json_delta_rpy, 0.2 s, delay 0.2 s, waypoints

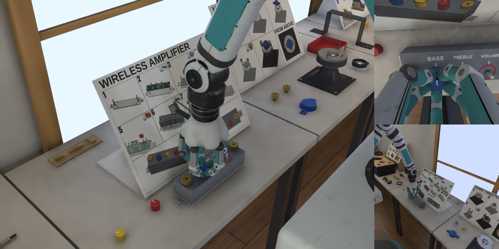R 471 2 873, 1 0 -100, -84 -54 0, 14, tips 0 -14 145, 15 -5 145, 9 13 146, -9 12 145, -14 -4 145. Base. Camera 14 549 1505, 55 -60 -58, -73 -68 0

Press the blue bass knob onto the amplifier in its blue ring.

{"arm": {"position": {"x": 0.2, "y": 0.1, "z": 0.2}, "rotation": {"roll": 0.0, "pitch": -0.1, "yaw": 0.6}, "grip": 0.08, "thumb": {"thumb_x": 0.0, "thumb_y": 22.9, "thumb_z": -15.9}, "index": {"index_x": -30.1, "index_y": 11.8, "index_z": -24.0}, "middle": {"middle_x": -21.1, "middle_y": -27.9, "middle_z": -28.0}, "ring": {"ring_x": 22.7, "ring_y": -24.0, "ring_z": -24.1}, "little": {"little_x": 31.0, "little_y": 6.1, "little_z": -24.0}}, "base": {"forward": 0.1, "left": 0.0, "turn_left": 0.0}}
